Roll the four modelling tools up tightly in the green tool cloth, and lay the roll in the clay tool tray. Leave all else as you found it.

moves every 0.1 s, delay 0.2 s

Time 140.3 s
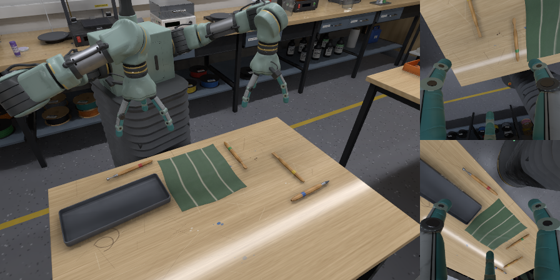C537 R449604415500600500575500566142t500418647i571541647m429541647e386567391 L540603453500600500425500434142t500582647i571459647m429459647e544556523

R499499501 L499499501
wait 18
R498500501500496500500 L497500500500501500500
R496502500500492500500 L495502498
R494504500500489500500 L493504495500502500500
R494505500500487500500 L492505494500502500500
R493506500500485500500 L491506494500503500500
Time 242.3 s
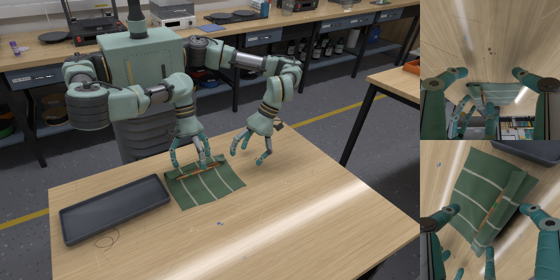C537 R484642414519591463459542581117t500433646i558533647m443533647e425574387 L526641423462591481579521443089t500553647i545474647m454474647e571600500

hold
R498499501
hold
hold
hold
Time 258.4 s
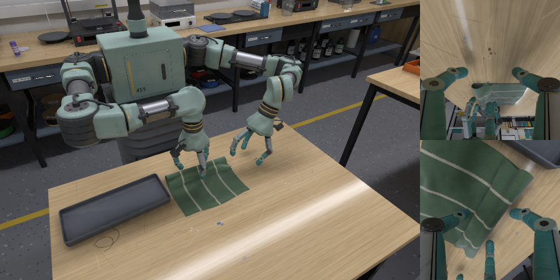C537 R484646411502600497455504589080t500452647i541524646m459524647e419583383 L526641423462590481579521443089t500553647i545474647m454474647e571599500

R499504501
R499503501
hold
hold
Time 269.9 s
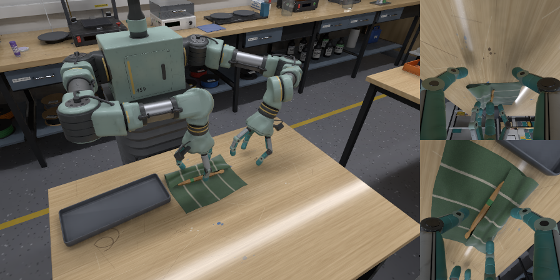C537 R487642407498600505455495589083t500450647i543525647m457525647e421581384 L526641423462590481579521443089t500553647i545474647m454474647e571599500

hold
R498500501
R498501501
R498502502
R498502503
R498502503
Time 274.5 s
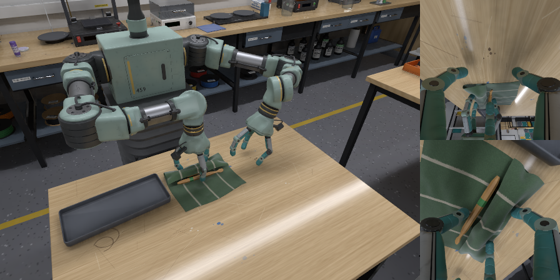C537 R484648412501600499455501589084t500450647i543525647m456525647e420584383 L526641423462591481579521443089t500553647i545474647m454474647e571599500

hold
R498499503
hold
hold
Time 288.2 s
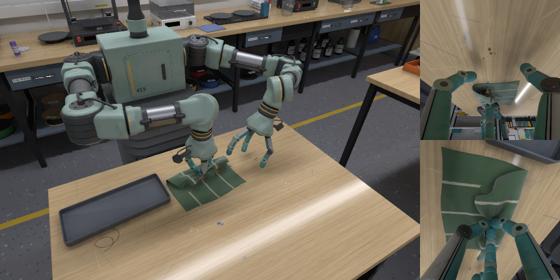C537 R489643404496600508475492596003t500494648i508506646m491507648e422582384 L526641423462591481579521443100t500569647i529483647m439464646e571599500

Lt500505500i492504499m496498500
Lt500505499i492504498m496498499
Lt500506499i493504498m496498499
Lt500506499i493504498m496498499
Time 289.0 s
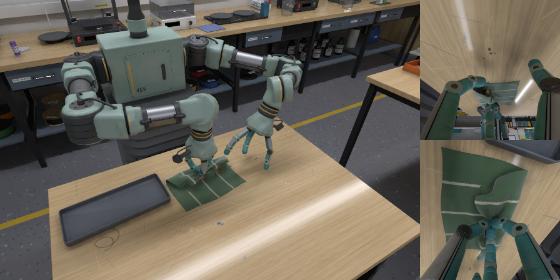C537 R489643404496600508475492596003t500494648i508506646m491507648e422582384 L526641423462591481579521443103t500582646i512492644m430460645e571599500

Lt500504499i494504498m498499500
Lt500504499i494504498m498499500
Lt500505498i493504497m497498499
Lt500506497i493504497m497498499
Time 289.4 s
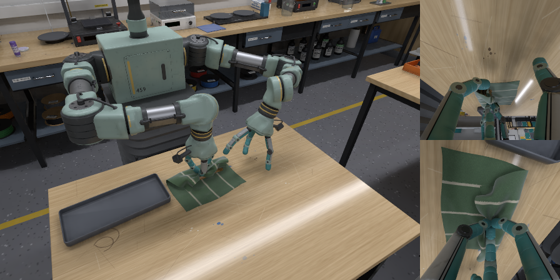C537 R489643404496600508475492596003t500494648i508506646m491507648e422582384 L526641423462591481579521443104t500589644i506497642m427458644e571599500

Lt500505497m497498498
Lm497498498
Lm497498499
Lm498499500
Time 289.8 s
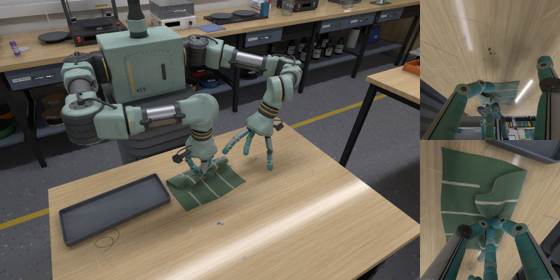C537 R489643404496600508475492596003t500494648i508506646m491507648e422582384 L526641423462591481579521443108t500596640i499501639m424456643e571599500

hold
L497498501499503499500
L496498501497507498500
L495499502495510498500
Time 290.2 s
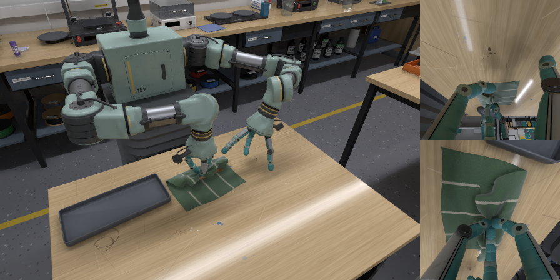C537 R489643404496600508475492596003t500494648i508506646m491507648e422582384 L526641423462591481579521442111t500596640i498502639m421454642e571599500

L494499502494511498500
L494499503494512497500
L493498503493514497500
L493499503492515497500
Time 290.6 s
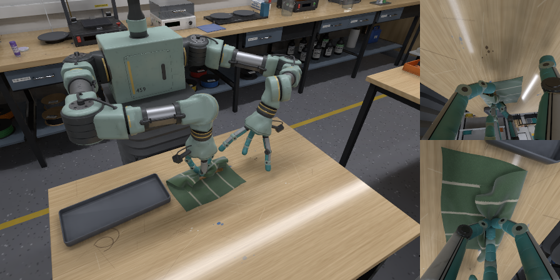C537 R489643404496600508475492596003t500494648i508506646m491507648e422582384 L524641423462590480570514430111t500596640i498502639m421454643e571599500

L492499503492516497500
L492499502492516496500
L492500502492516496500
L492500502491517496500
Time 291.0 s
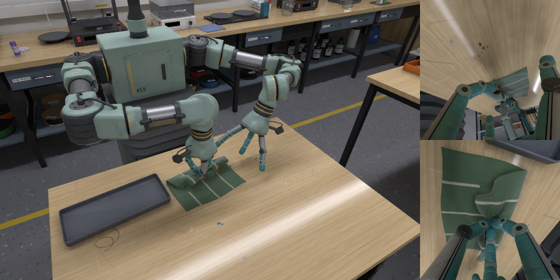C537 R489643404496600508475492596003t500494648i508506646m491507648e422582384 L522641424462590479555503416111t500596640i498502639m421454643e571599501

L492501502491517496500
L492501501491517496500
L492502501492517496500
L492502500492517497500
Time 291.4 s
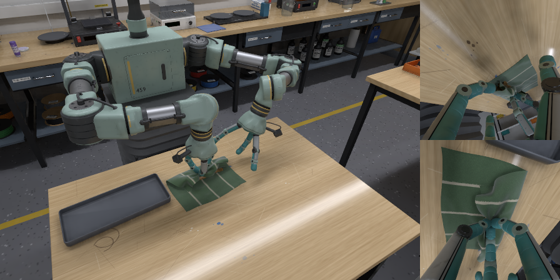C537 R489643404496600508475492596003t500494648i508506646m491507648e422582384 L520642425462589477535491407111t500596640i498502639m421454643e571600501

L492502500492516497500
L493502500493514497500
L493502501494512497500
L494501501496508498500
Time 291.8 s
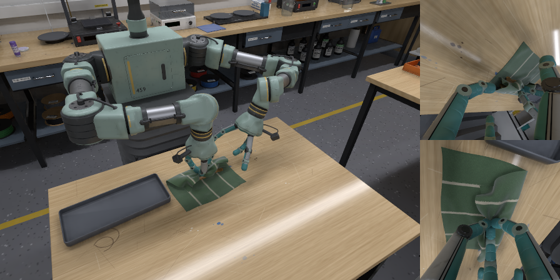C537 R489643404496600508475492596003t500494648i508506646m491507648e422582384 L517643424460589476514480403111t500596640i498502639m421454643e571600501

L494501500
L495501499
L495501500
hold
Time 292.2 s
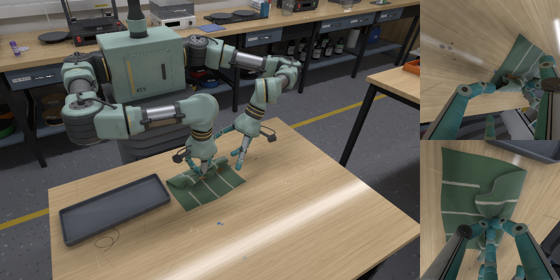C537 R489643404496600508475492596003t500494648i508506646m491507648e422582384 L515644424460588476507476403111t500596640i498502639m421454643e571601501

hold
hold
L498500500
L496502499
L495503499
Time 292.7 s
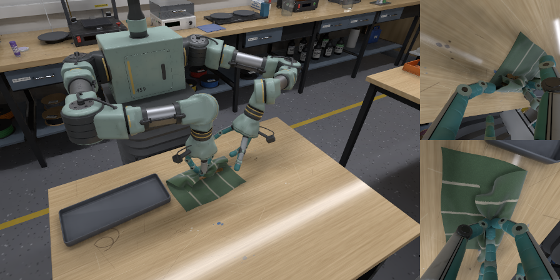C537 R489643404496600508475492596003t500494648i508506646m491507648e422582384 L515645424460588476507476403111t500596640i498502639m421454643e571601500

L495504500
L495504500
L494505500
L492504499
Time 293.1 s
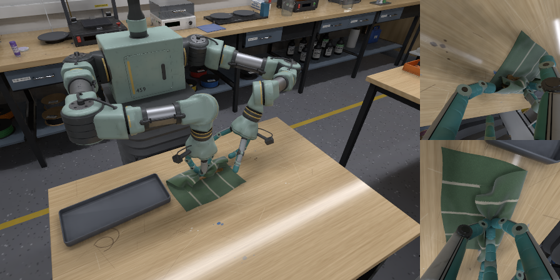C537 R489643404496600508475492596003t500494648i508506646m491507648e422582384 L514647424460588476507476403111t500596640i498502639m421454643e570603500

L491503498
L490501497
L490500496
L489499496
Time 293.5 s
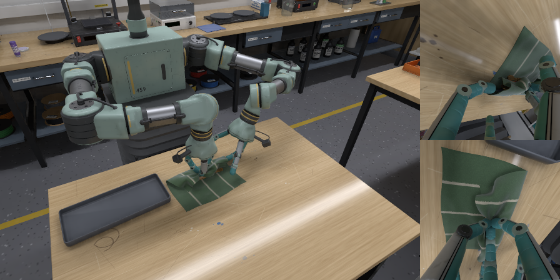C537 R489643404496600508475492596003t500494648i508506646m491507648e422582384 L511648423460588476507477403111t500596640i498502639m421454643e570604498

L490499496
L490499495
L491498494
L494498492
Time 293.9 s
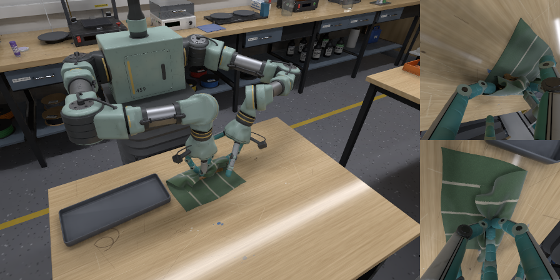C537 R489643404496600508475492596003t500494648i508506646m491507648e422582384 L507649421460588476507477403111t500596640i498502639m421454643e569605494

L498497491
L501497490
L503497491
L503498491
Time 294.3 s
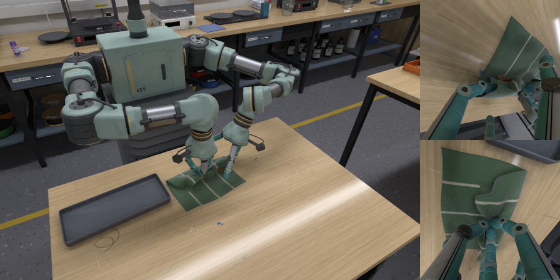C537 R489643404496600508475492596003t500494648i508506646m491507648e422582384 L507648418460588476507477403111t500596640i498502639m421454643e568605491

L503498491
L503497491
L503497492
L503497493
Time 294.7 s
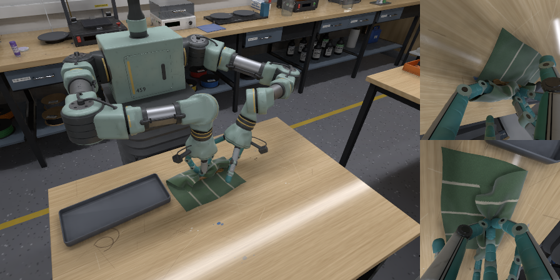C537 R489643404496600507475492596003t500494648i508506646m491507648e422582384 L508648414460588476507477403111t500596640i498501639m421454643e567604489

L503498493
L502499494
L502499494
L502499495
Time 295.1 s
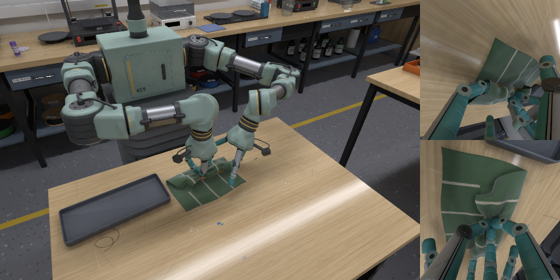C537 R489643404496600508475492596003t500494648i508506646m491507648e422582384 L510647411460588476507477403111t500596640i498502639m421454643e566604487

L501498496
L500498498
hold
hold
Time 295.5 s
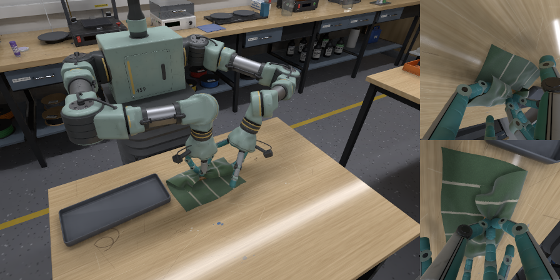C537 R489643404496600508475492596003t500494648i508506646m491507648e422582384 L511647410460588476507477403111t500596640i498502639m421454643e566603486

hold
R499500497500498499500t500504497i497497498m505495496
R500501494499496499500t500490499i508503500m494502498
R500501492497494498500t500477500i519510501m482508499
R501500492496493498500t500475499i522512500m479511499
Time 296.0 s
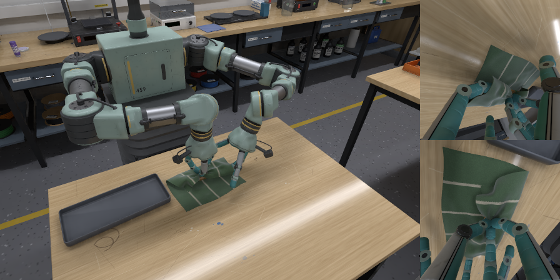C537 R489643403497600507473492596004t500492648i509506646m490507647e422582384 L511647410460588476507476403111t500596640i498502639m421454643e566603486

R501499495496492497500t500479499
R501499498497492498500i509505500
R500499500497494498500
R500499500498496499500m498501500
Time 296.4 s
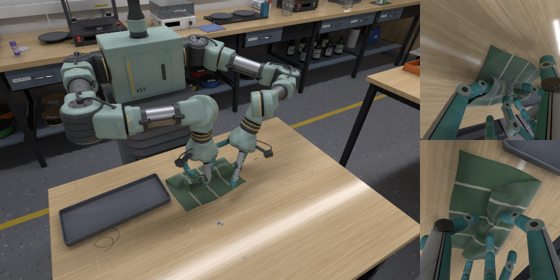C537 R490644400499600502463497593052t500465647i530517646m471517646e422581384 L511647410460588476507476403111t500596640i498502639m421454643e566603486

hold
hold
R499498501
hold
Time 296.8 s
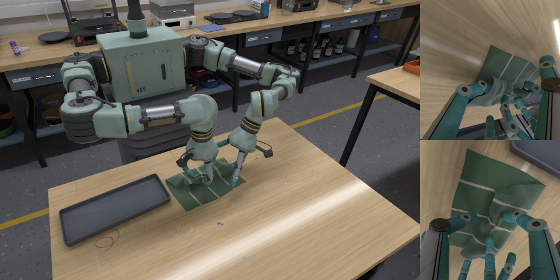C537 R490644400500600501460499592056t500464647i531518647m469518646e422581384 L511647410460588476507476403111t500596640i498502639m421454643e566603486

hold
L502499502
L506500504
L510501506
L511501507
L512499509
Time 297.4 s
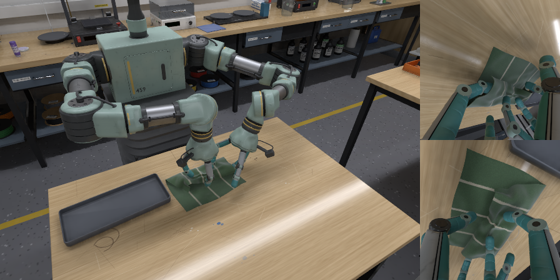C537 R490644400500600501460499592056t500464647i531518647m469518646e422581384 L513648411460588476507476403111t500596640i498502639m421454643e567603488

L513498511
L512496514
L511495516
L510494517
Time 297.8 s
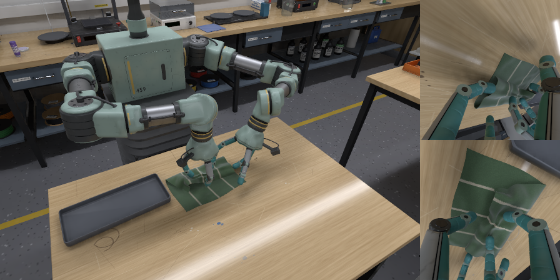C537 R491644400500600501460499592056t500464647i531518647m469518646e422581384 L518648415460588476507476403111t500596640i498502639m421454643e569603493

L509494518
L507495519
L505495520
L502495520
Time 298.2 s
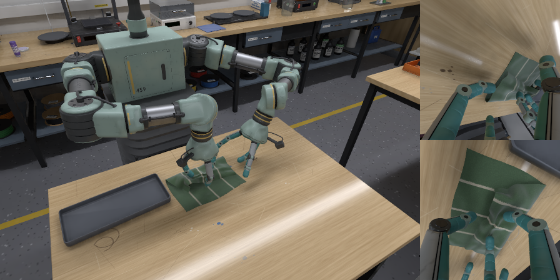C537 R491644400500600501460499592056t500464647i531518647m469518646e422581384 L522646421460588475507476403111t500596640i498502639m421454643e571601501

L500495520
L498496519
L497497519
L498497517
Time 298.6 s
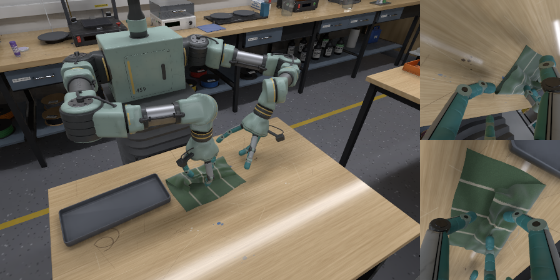C537 R491644400500600501460499592056t500464647i531518647m469518646e422581384 L523645428460588475507476403111t500596640i498502639m421454643e572600508

L498498516
L498498514
L498498512
L498497508
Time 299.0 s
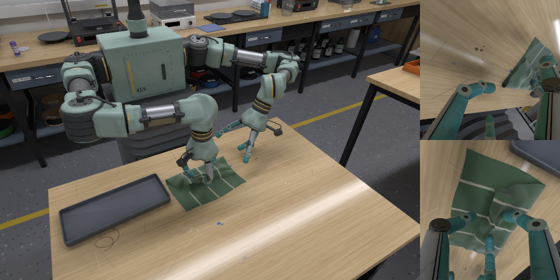C537 R491644400500600501460499592056t500464647i531518647m469518646e422581384 L522645434460588475507476403111t500596640i498502639m421454643e573600513

hold
hold
L499499500
hold
